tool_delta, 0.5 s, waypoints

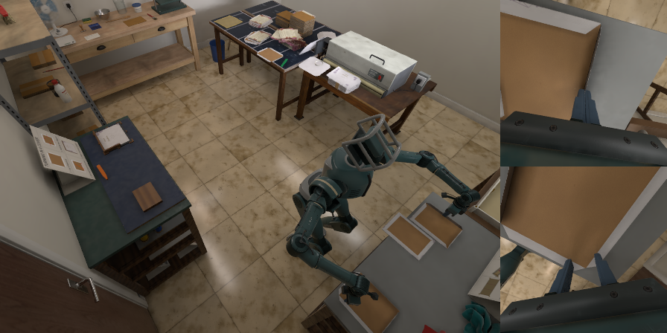R 461 1349 239, 1 100 0, -12 0 -99, 40. L 1141 1351 667, 0 100 0, 79 0 61, 0. Base. Camera 1358, 0 80 60, 100 0 0

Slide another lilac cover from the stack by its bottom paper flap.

R602520488500500500500 L485549497499500504540 B500500500
